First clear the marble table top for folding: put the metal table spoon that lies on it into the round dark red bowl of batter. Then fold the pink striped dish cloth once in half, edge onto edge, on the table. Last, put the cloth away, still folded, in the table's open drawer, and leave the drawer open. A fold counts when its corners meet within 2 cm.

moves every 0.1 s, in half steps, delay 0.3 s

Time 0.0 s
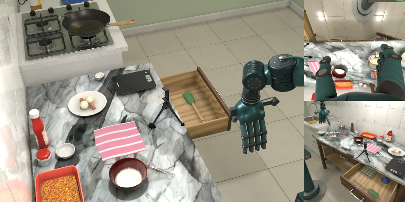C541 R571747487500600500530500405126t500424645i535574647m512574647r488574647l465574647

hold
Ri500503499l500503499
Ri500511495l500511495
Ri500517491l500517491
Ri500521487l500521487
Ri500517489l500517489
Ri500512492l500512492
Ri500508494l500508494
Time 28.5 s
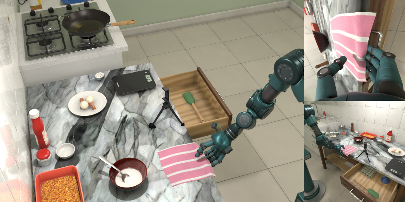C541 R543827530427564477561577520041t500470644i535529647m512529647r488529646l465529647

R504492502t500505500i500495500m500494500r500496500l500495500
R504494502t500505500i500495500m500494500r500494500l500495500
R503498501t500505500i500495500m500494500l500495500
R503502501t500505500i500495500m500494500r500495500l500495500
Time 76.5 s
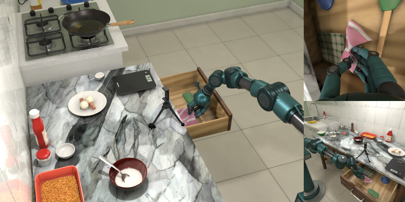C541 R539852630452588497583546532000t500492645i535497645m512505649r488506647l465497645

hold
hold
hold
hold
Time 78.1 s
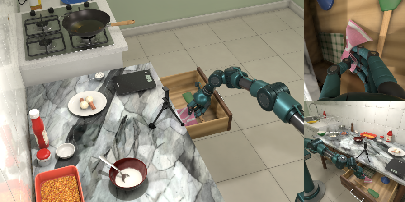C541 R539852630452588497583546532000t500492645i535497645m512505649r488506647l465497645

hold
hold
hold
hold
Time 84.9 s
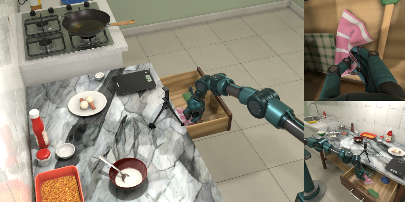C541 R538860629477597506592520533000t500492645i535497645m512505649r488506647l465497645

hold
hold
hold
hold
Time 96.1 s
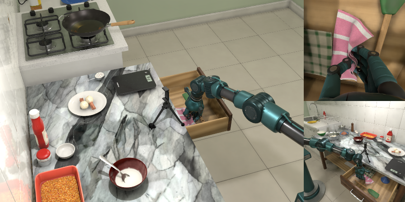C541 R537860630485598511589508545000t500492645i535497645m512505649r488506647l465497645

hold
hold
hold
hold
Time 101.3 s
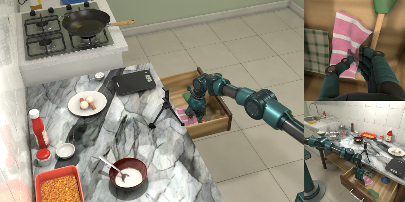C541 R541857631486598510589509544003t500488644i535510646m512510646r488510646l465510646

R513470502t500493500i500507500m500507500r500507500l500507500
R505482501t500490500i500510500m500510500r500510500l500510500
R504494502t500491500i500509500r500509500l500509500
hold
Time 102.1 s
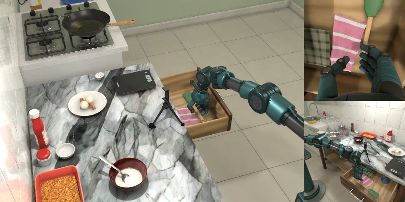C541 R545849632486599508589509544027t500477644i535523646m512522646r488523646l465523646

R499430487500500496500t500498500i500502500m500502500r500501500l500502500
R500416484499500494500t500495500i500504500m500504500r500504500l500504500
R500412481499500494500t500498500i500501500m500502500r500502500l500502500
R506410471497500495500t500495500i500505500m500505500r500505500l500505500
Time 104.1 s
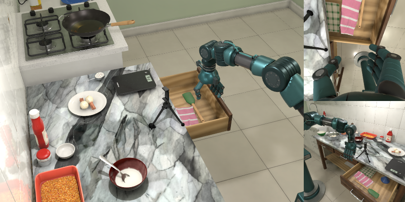C541 R553800605501600500590500543073t500454644i535545647m512545646r488545646l465545647

hold
hold
hold
hold
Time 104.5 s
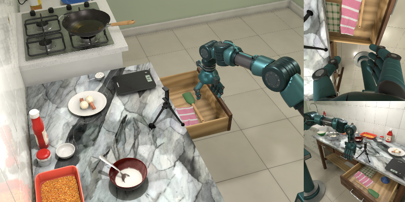C541 R553800605501600500590500543074t500453644i535545647m512545646r488545646l465545647

hold
hold
hold
hold
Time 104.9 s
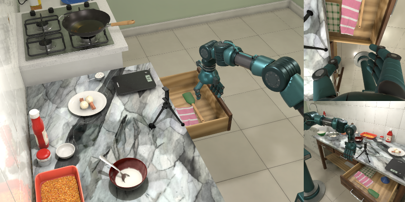C541 R553800605501600500590500543074t500453644i535545647m512545646r488545646l465545647

hold
hold
hold
hold
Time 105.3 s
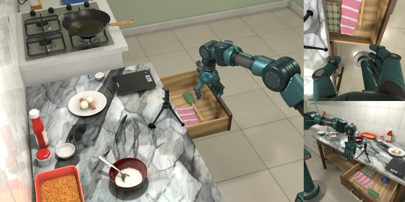C541 R553800605501600500590500543074t500453644i535545647m512545646r488545646l465545647

done
